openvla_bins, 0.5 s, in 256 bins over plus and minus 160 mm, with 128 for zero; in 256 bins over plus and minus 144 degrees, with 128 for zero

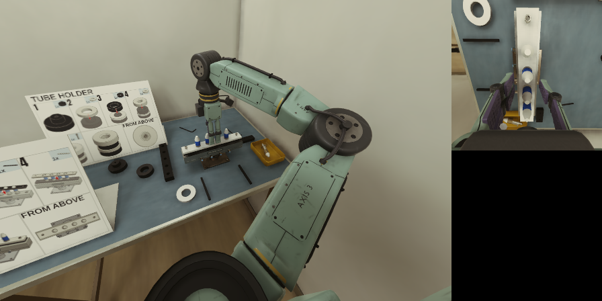R -53 -59 592, 0 73 68, -40 -62 67, 48. Base. Head -16 43. Camera 493, 0 -73 -68

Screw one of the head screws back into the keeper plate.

104 110 98 128 107 109 37 128 128 128 128 128
